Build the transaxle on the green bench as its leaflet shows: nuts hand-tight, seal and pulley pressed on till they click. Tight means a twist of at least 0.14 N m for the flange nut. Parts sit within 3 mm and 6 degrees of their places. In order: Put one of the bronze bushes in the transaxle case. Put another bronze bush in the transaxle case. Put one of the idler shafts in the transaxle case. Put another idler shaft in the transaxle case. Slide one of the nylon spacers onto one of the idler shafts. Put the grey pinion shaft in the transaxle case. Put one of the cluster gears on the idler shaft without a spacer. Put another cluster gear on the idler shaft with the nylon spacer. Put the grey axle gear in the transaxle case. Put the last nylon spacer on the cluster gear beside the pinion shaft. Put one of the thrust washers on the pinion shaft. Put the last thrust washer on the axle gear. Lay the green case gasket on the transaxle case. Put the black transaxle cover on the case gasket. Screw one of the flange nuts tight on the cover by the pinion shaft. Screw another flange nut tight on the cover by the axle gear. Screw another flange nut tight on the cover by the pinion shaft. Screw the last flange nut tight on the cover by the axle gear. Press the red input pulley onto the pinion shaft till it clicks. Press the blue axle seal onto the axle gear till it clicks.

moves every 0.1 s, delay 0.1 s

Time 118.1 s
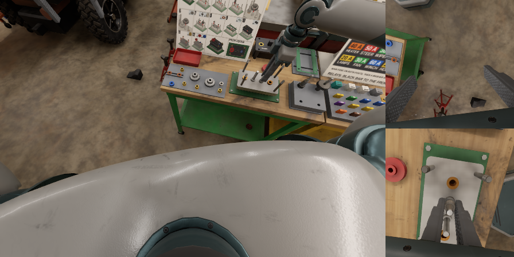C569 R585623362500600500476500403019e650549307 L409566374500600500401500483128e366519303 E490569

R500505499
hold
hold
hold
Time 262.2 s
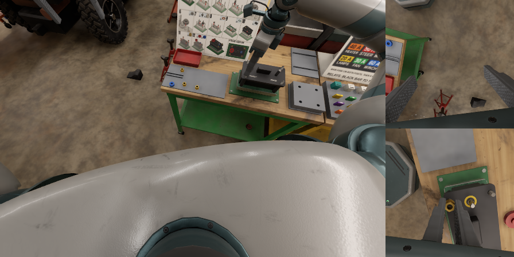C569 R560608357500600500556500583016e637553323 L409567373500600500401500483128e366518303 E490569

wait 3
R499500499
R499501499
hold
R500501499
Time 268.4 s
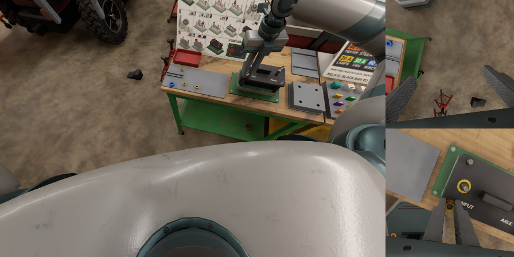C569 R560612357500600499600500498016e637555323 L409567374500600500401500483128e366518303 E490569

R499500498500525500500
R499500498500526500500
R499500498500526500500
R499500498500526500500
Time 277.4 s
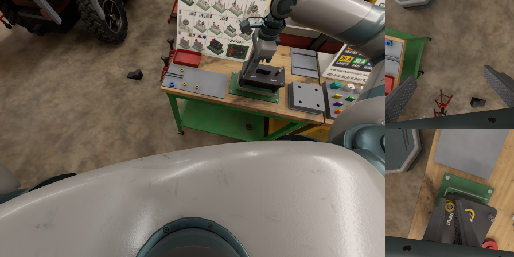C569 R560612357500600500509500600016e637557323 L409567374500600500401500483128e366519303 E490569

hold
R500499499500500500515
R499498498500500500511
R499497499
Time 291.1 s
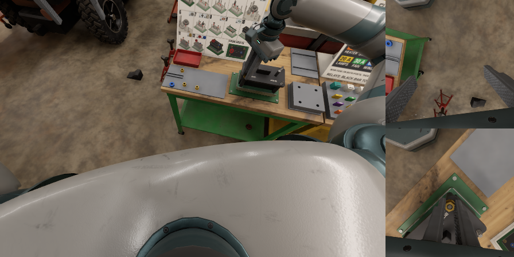C569 R560613357500600500465500594016e637557323 L409567374500600500401500483128e366519303 E490569

R500500499500526500500
R500500499500526500500
R500500499500525500500
R500500499500518500500
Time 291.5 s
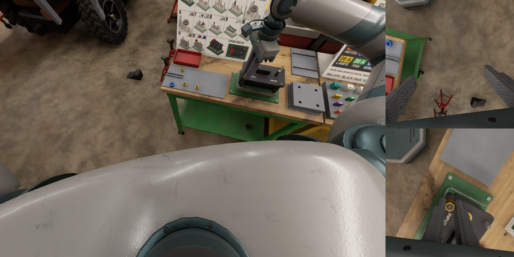C569 R560613357500600500493500600016e637557323 L409567374500600500401500483128e366519303 E490569

hold
R500500498500504500500
hold
hold
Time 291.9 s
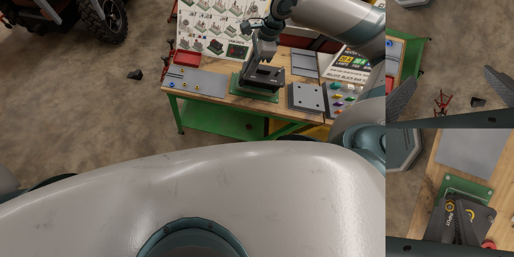C569 R560613357500600500506500600016e637558323 L409567374500600500401500483128e366519303 E490569

hold
R500499498500500500515
R500498499500500500511
hold
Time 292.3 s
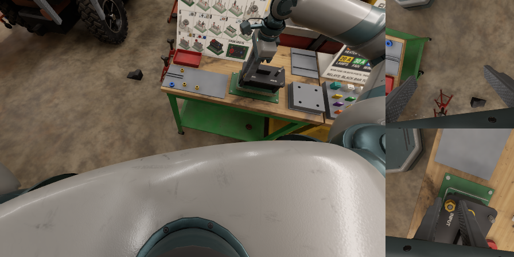C569 R560613356500600500506500600031e637558323 L409567373500600500401500483128e366519303 E490569

R500498500500496500500
R500499499500477500500
R500499499500456500500e499497502
R499499498500439500500
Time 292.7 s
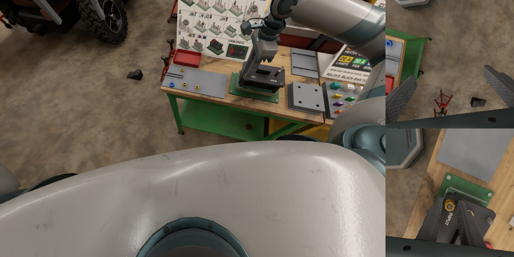C569 R560612357500600500494500600027e637558323 L409567373500600500401500483128e366519303 E490569

R499499499501432500500
R499499499500429500500
R500499499500428500500
R500499499500428500500
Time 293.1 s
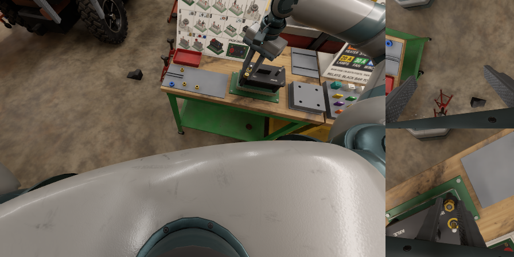C569 R560612357500600500427500569027e637556323 L409566373500600500401500483128e366518303 E490569

R500499499500429500500e499498501
R500499499500429500500
R500499499500429500500
R500500499500428500500
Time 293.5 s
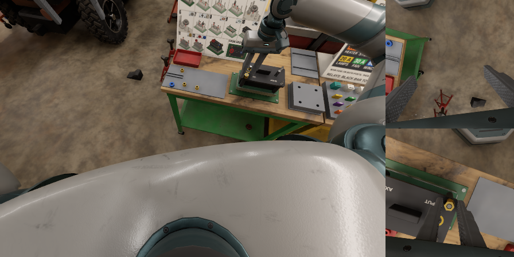C569 R560613357500600500401500485027e637557323 L409567373500600500401500483128e366519303 E490569

R500499499501428500500
R500499499501428500500
R500499499501429500500e498498502
R500499499500429500500
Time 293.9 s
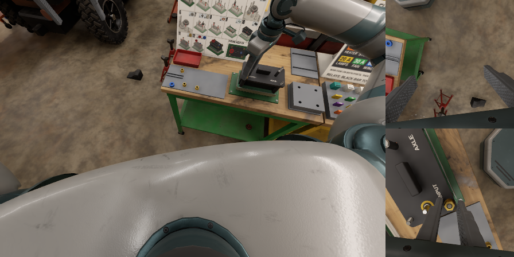C569 R560613357500600500435500424027e637557323 L409568373500600500401500483128e366519303 E490569

R500499499500429500500
R499499499500428500500
R499499499500428500500
R499499499500428500500e499498502
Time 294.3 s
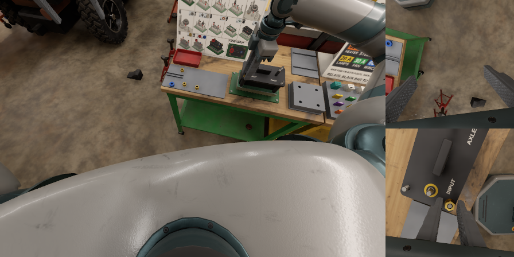C569 R560612357500600500519500402027e637556323 L409567373500600500401500483128e366518303 E490569

R500499499500429500500
R500499499501429500500
R500499499501429500500
R500499499500428500500
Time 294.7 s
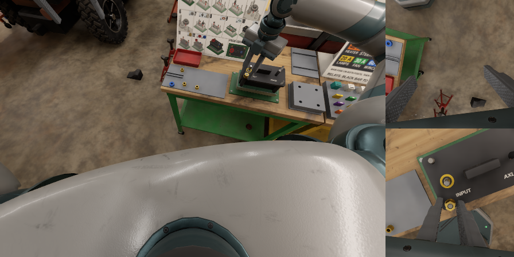C569 R560612357500600500578500437027e637555323 L409567373500600500401500483128e366518303 E490569

R500499498500428500500
R500499498500428500500e499498501
R500499498500432500500
R500499499500451500500
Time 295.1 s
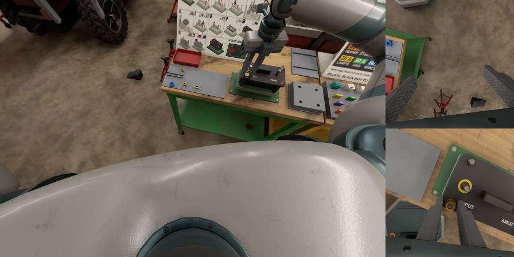C569 R560612356500600500597500523027e637555323 L409567373500600500401500483128e366518303 E490569

R499499499500473500500
hold
hold
hold
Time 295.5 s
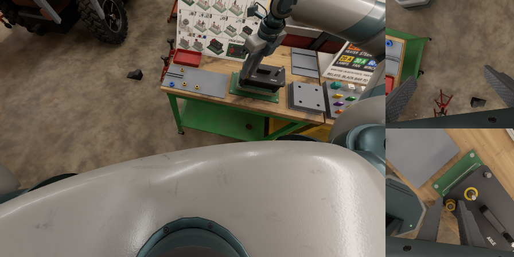C569 R560612356500600500589500545027e637555323 L409567373500600500401500483128e366518303 E490569

hold
R500499499500500500473
hold
hold
hold
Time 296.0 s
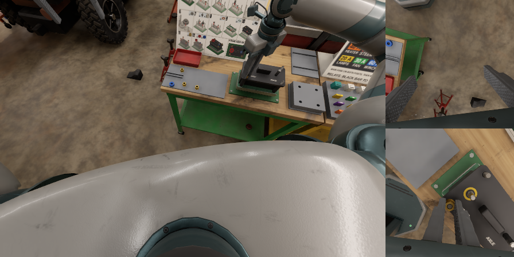C569 R560612357500600500589500545016e637555323 L409567373500600500401500483128e366518303 E490569

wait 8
R499500498500508500500
R499500498500516500500
R499500499500523500500
R499500499500525500500
R499500498500526500500
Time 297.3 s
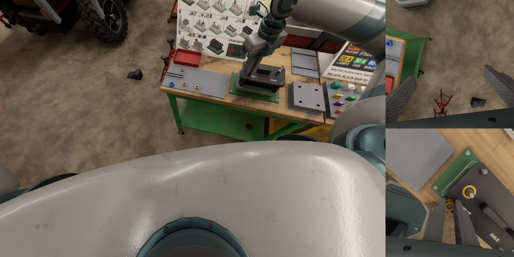C569 R560612357500600500595500533016e637555323 L409567373500600500401500483128e366518303 E490569

R500500498500525500500
R500500498500518500500
hold
hold
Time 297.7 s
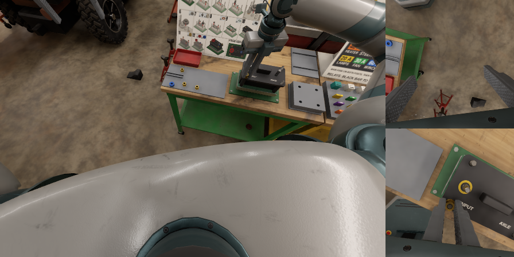C569 R560612357500600500600500506016e637555323 L409567373500600500401500483128e366518303 E490569

hold
hold
R499500498500508500500
R499500498500516500500
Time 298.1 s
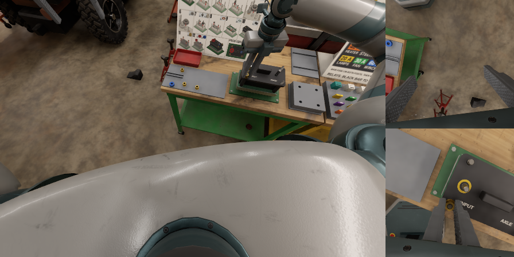C569 R560612357500600500600500503016e638555323 L409567373500600500401500483128e366518303 E490569

R499500498500523500500
R499499498500525500500
R499499498500526500500
R499499498500525500500e499498501
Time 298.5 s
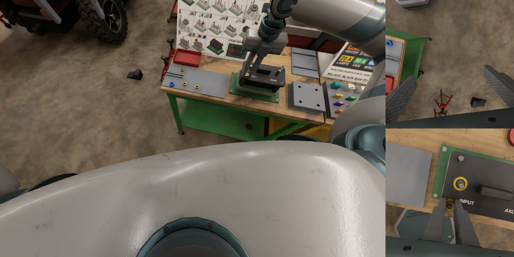C569 R560612357500600500598500479016e637555323 L409567373500600500401500483128e366518302 E490569

R499499498500518500500
hold
hold
hold
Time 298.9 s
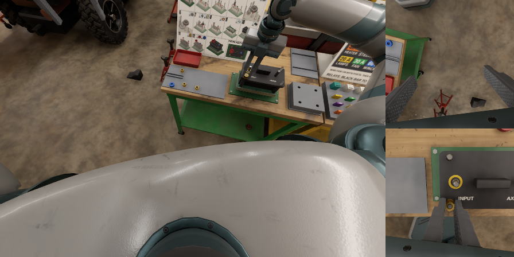C569 R560613357500600499592500461016e637556323 L409568373500600500401500483128e366519302 E490569

hold
R499499498500508500500
R499499498500516500500
R499499498500523500500
R499499498500525500500
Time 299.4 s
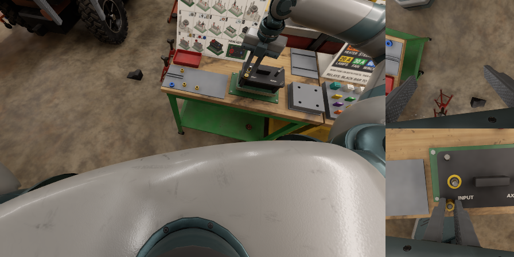C569 R560613356500600499589500454016e637556323 L409568373500600500401500483128e366519302 E490569

R499499498500526500500
R499499498500524500500
R499499499500518500500
hold
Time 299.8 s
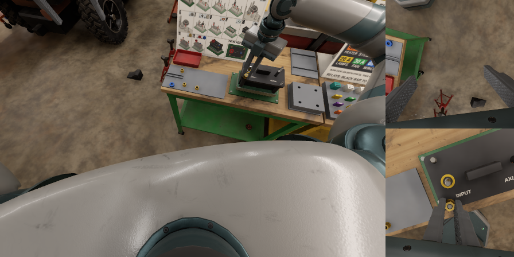C569 R560613356500600499573500432016e637556323 L409568373500600500401500483128e366519302 E490569

hold
hold
hold
R499499499501508500500
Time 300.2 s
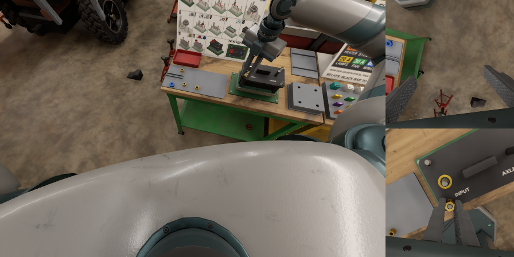C569 R560613357500600499567500425016e637556323 L409568373500600500401500483128e366519303 E490569

R499499499501516500500
R499499499500523500500
R499499499500525500500
R499499499500526500500
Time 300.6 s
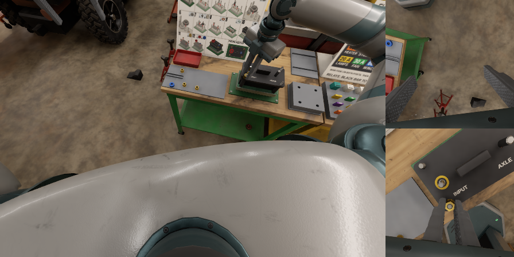C569 R560613357500600500553500415016e637556323 L409568373500600500401500483128e366519303 E490569

R499499499500525500500
R499499499500518500500
hold
hold
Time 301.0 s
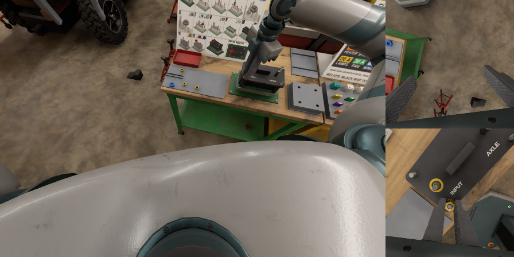C569 R560613357500600500531500405016e637557323 L409568373500600500401500483128e366519303 E490569

hold
hold
R499499499500508500500
R499499499500516500500
R499499499500523500500e500498501
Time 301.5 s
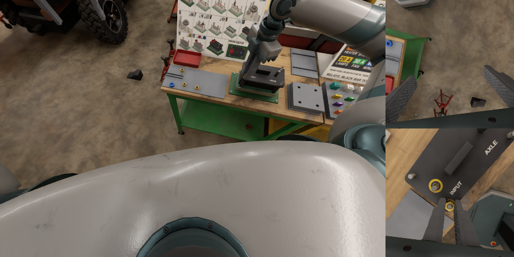C569 R560613357500600500525500403016e637557323 L409568373500600500401500483128e366519303 E490569

R499499499500525500500
R499499499500526500500
R499499499500525500500
R499499499500518500500
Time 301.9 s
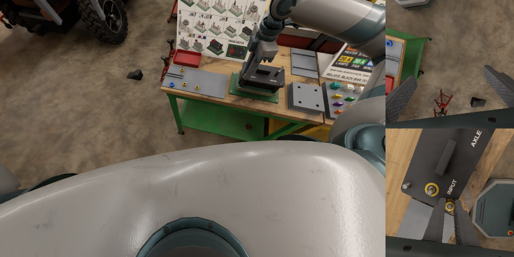C569 R560613357500600500502500400016e637556323 L409568373500600500401500483128e366519303 E490569

hold
hold
hold
hold
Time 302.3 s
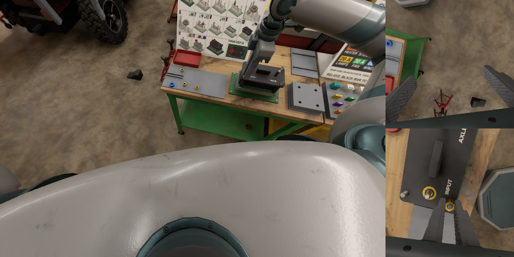C569 R560613357500600500486500401016e637556323 L409567374500600500401500483128e366519303 E490569

R499499498500507500500
R499499498500514500500
R499499498500519500500
R499499499500521500500
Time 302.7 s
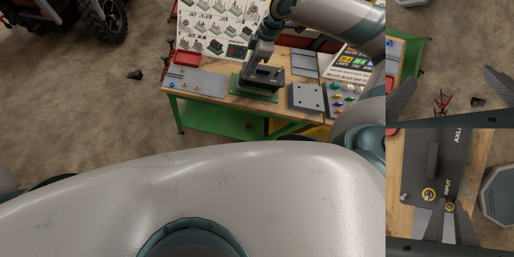C569 R560613357500600500477500403016e637556323 L409567373500600500401500483128e366519302 E490569

R499499499500521500500
R499499499500522500500
R499499499500522500500
R499499499500522500500
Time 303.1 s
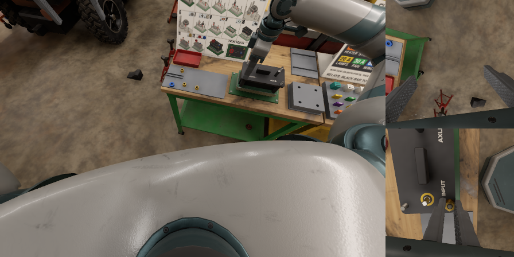C569 R560613357500600500452500412016e637557323 L409567373500600500401500483128e366519303 E490569

R499499499500522500500
R499499499500521500500
R499499499500515500500
hold
